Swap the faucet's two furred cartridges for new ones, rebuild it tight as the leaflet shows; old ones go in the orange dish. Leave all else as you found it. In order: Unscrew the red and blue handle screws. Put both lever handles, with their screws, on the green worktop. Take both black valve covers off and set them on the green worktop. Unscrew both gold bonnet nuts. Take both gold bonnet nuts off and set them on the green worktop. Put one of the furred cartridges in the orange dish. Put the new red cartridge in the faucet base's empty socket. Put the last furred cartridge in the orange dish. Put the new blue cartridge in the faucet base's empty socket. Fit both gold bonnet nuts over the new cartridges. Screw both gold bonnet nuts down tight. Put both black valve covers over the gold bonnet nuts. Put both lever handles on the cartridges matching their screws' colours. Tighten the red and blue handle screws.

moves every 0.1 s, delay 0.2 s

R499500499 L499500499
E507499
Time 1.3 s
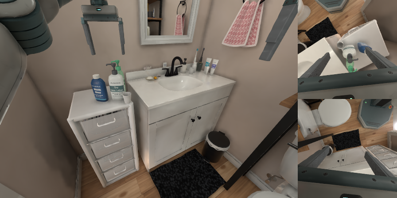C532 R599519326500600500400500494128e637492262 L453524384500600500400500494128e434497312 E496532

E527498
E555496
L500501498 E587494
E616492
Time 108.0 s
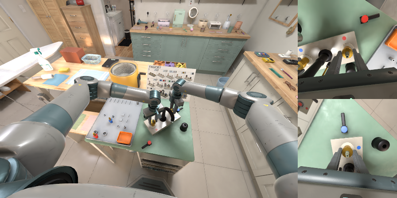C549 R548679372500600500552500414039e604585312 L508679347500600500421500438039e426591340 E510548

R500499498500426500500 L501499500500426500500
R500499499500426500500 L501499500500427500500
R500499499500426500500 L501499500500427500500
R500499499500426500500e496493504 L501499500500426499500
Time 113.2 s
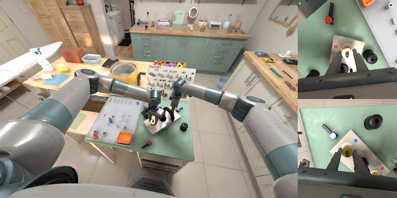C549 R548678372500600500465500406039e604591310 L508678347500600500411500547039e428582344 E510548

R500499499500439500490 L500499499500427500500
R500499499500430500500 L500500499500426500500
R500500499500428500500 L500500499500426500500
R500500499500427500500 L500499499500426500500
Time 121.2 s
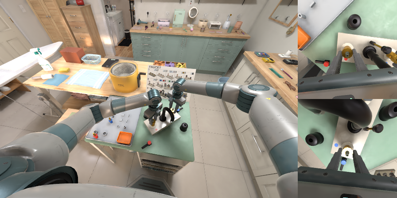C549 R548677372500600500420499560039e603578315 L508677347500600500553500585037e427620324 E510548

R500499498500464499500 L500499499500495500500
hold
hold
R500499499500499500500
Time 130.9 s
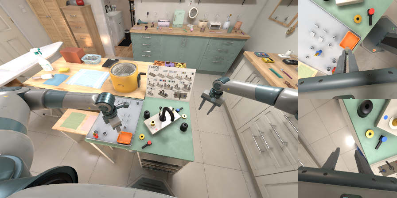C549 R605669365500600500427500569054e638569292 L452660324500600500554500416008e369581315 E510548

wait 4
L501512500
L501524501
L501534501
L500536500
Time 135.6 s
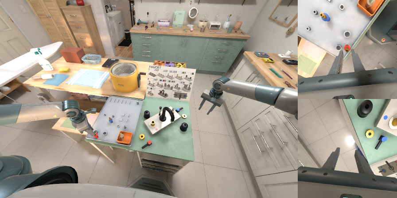C549 R605669365500600500427500569054e638569293 L406678326500600499548499412028e344569282 E510548

hold
L501501498501500500472
hold
hold
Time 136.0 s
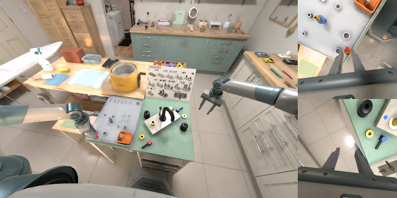C549 R605669365500600500427500569054e638569292 L406680326500600500546499411014e345570284 E510548

L500499499500500500500
L500496499
L500482499
L501465499
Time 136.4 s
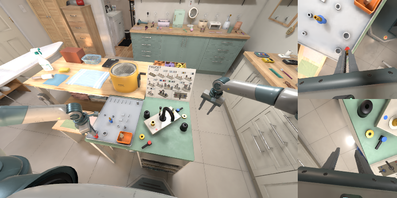C549 R605669365500600500427500569054e638570292 L406680326500600500546500411008e345570284 E510548

L506455500
L514456502
L528461505500499501500
L543467509
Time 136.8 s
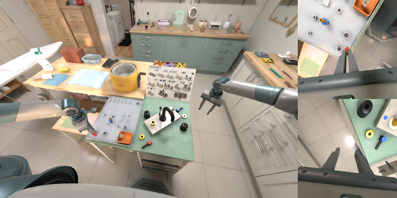C549 R605669365500600500427500569054e638569293 L408668326501600500546500411008e343566281 E510548

L559474513499498500500e527515550
L571480516e538518563
L577486516500498500500e547520569
L578490515500498500500
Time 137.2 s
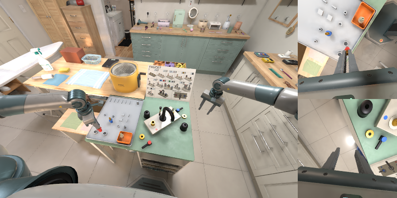C549 R605669365500600500427500569054e638569293 L425658330500600500547500412008e351570295 E510548

L578494514
L577496514500498500500
L578498514
L578498515501498499500e569516550
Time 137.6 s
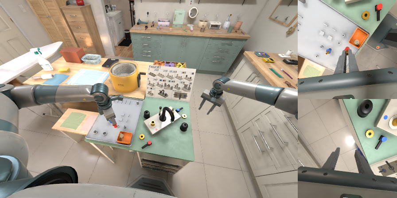C549 R605669365500600500427500569054e638569292 L451656335500600499549499413008e369577316 E510548

L578498515501498499500e571513545
L578498515e574511540
L578499515501498499500e577510535
L576501515
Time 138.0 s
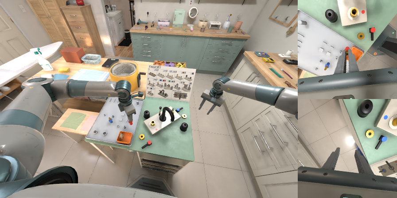C549 R605669365500600500427500569054e638569292 L477656341500600499551499414008e392582332 E510548

L568503513501498499500
L559504511
L544504508501498499500
L530506505
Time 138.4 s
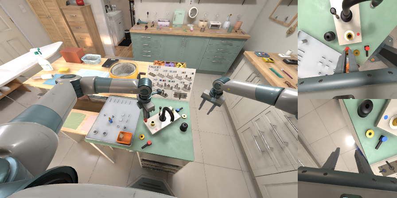C549 R605669365500600500427500569054e637569292 L502657346500600500553500415008e415585340 E510548

L515509502
L506511500
L500508500500500500500
L499504499
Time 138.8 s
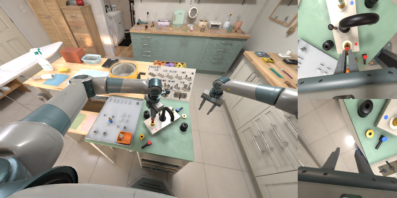C549 R605669365500600500427500569054e637569292 L508660347500600500554500416008e423587341 E510548

hold
hold
hold
hold
hold
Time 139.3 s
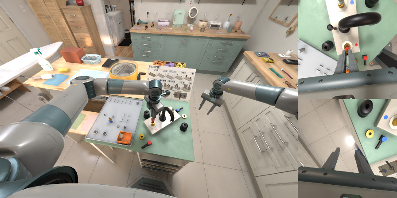C549 R605669365500600500427500569054e637569292 L508661347500600500554500416008e424588341 E510548

L498499499
L497499499
hold
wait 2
L500502499
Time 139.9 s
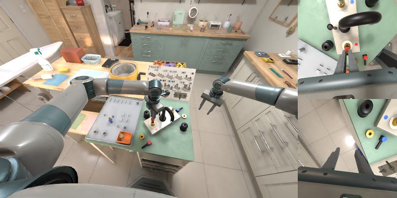C549 R605669365500600500427500569054e637569292 L508661347500600500554500416008e423588341 E510548

L500506499
L500513499
L500518499
L499522499
L499523499
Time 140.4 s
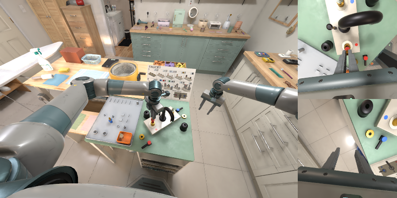C549 R605669365500600500427500569054e637569292 L508664347500600500554500416008e424590341 E510548

L498520499
L498514499
L498508498
hold
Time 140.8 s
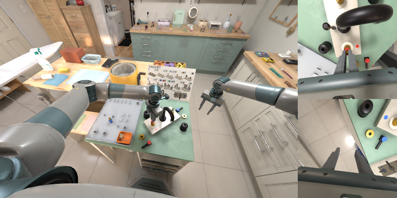C549 R605669365500600500427500569054e637569292 L508671347500600500554500416008e424593339 E510548

hold
L498501498500500500520
hold
L499500499
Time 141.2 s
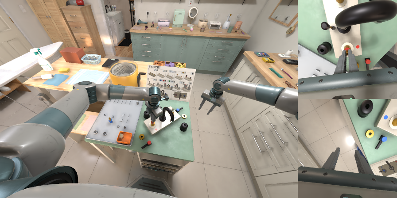C549 R605669365500600500427500569054e637569292 L508672347500600500554500416009e424594339 E510548

hold
hold
L499493499
L499488499
L500481499
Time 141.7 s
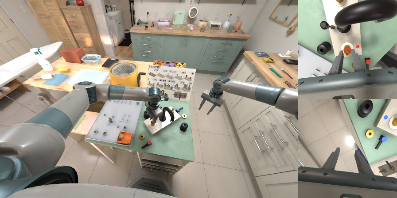C549 R605669365500600500427500569054e637569292 L508673347500600500554500416028e424594339 E510548

L500479500
L499482505
L497487513
L494492527
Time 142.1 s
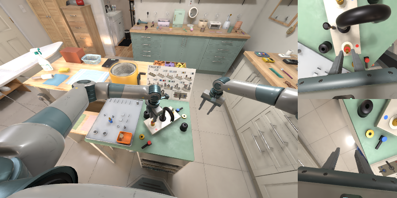C549 R605669365500600500427500569054e637569292 L508667347501600500554500416028e423591340 E510548

L492494542
L490495559
L493495569
L508496571
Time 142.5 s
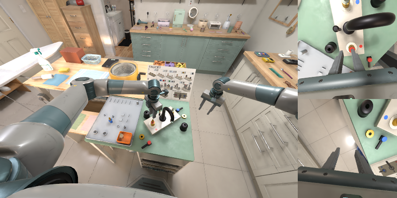C549 R605669365500600500427500569054e637569292 L506664357500600500554500416028e423588341 E510548

L527496565
L549497548501500500500
L566498527
L574500500
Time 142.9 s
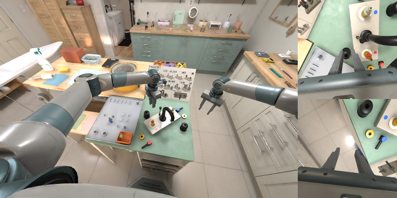C549 R605669364500600500427500569054e638569292 L511663380500600499554499416028e437584344 E510548

L574501480
L565502469
L553503467
L538503474
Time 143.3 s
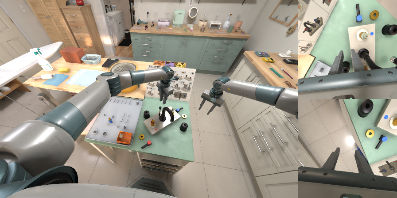C549 R605669364500600500427500569054e637569292 L536664379500600499554499416028e460584342 E510548

L525504481
L513505490
L505506494
hold
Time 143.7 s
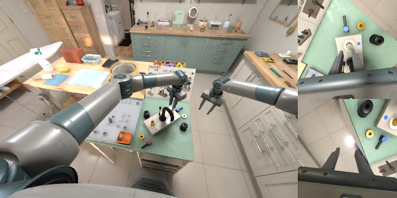C549 R604669365500600500427500569054e637569292 L547665373500600500554500416028e469586340 E510548

hold
hold
hold
L499508499
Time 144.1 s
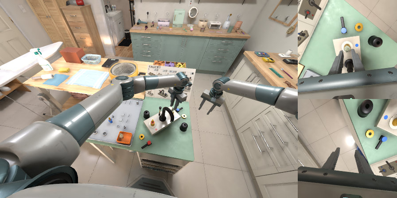C549 R604669365500600500427500569054e637569292 L548667372500600500554500416028e469586339 E510548

L499516500
L498518500
L498512500
hold
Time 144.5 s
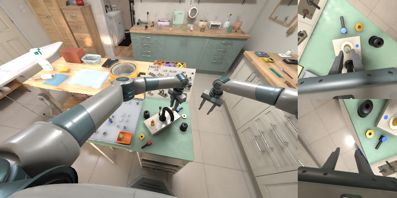C549 R604669364500600500427500569054e637569292 L547672372500600500554500416028e470588338 E510548

L499501499500500500472
hold
hold
hold
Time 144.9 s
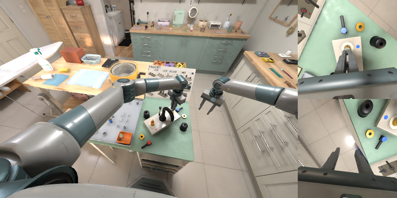C549 R604669365500600500427500569054e637569292 L548673372500600500554500416008e471589338 E510548

L499496499
L499482499
L499468500
L499463500
L497467500
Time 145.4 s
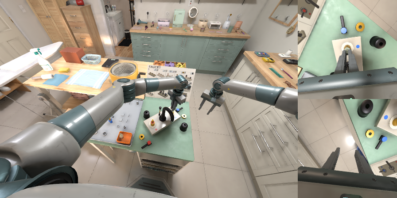C549 R604669364500600500427500569054e637569292 L548670372500600500554500416008e470587339 E510548

L493477503
L487484507
L476488516
L464491524
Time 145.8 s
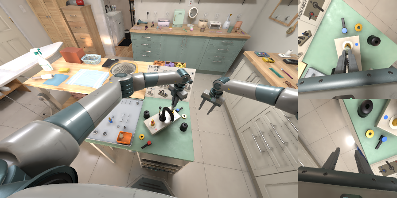C549 R604669365500600500427500569054e637569292 L547660373500600500554500416008e467582341 E510548

L448493531
L437495532
L429496519
L427497500
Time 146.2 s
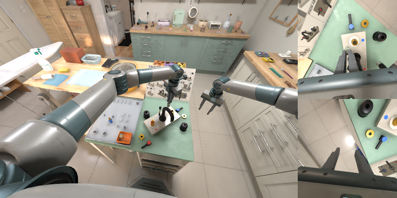C549 R604669364500600500427500569054e637569292 L534657381500600500554500416008e455580344 E510548

L430498475
L436499455
L442500443
L446501438
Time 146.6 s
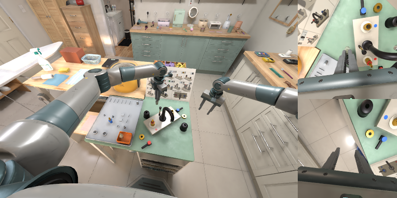C549 R605669364500600500427500569054e638569291 L511657381501600501554500416008e430581344 E510548

L448501436
L449500434
L448500434
L447500433
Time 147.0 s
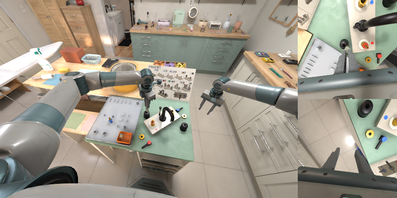C549 R605669364500600500427500569054e638569292 L493657361501600501554501416008e408582339 E510548

L448499434
L451499434
L456500440e457499474
L462502448
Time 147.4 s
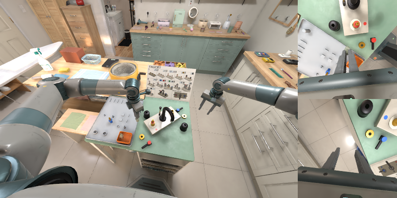C549 R605669365500600500427500569054e638569292 L476657340501600501554500416008e389583330 E510548

L472504462
L481505475
L490504486
hold
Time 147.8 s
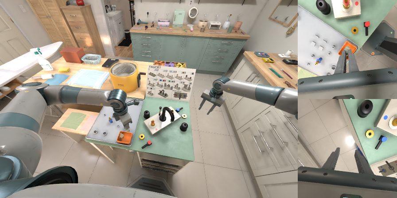C549 R605669365500600500427500569054e638569292 L464658324500600500554500416008e379584323 E510548

L499500497
hold
hold
hold
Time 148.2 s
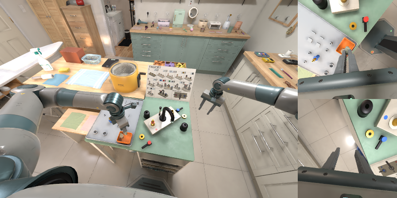C549 R605669365500600500427500569054e638569292 L462659322500600500554500416008e378584322 E510548

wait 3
L501512500
L501525501
L500535501
L500537501
L500538500
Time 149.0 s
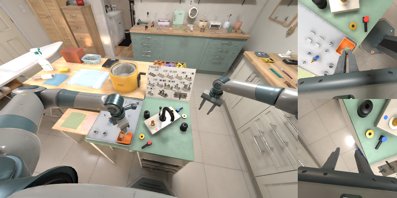C549 R605669365500600500427500569054e638569292 L463664322500600499554500416008e379587321 E510548

L500536499e504516496
L500528499
L500516499
L500507499
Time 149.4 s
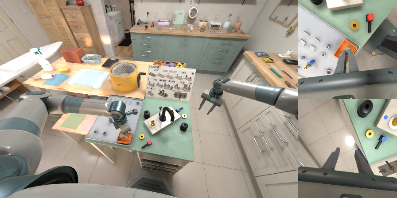C549 R605669365500600500427500569054e638569292 L463676323500600499554500416008e380593319 E510548

L500502499500500500520
hold
hold
hold
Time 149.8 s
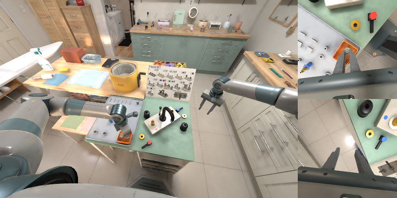C549 R605669365500600500427500569054e638569292 L463679323500600500554500416028e380594319 E510548

L499497500
L499487499
L498476500
L496474503
L490479508
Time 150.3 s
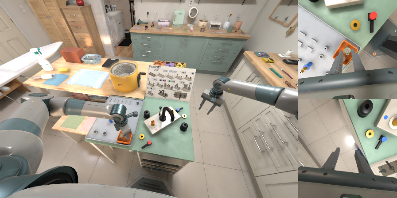C549 R605669365500600500427500569054e638569292 L462677323500600499554500416028e379592319 E510548

L479486518
L468490528
L457493538
L448495544e468474480
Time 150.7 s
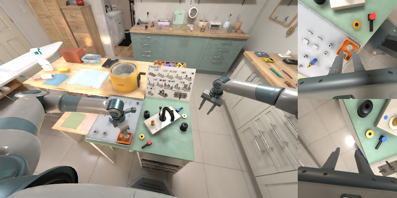C549 R605669365500600500427500569054e638569292 L458671327500600499554500416028e374587318 E510548

L443497548e471475480
L442500549e476479482
L447502546501500500500e483485486
L454504539
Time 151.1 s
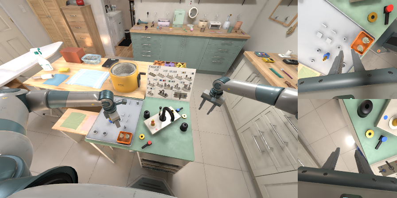C549 R605669365500600500427500569054e638569292 L439670344500600499554499416028e364579311 E510548

L466506528
L478507518
L488506509
hold
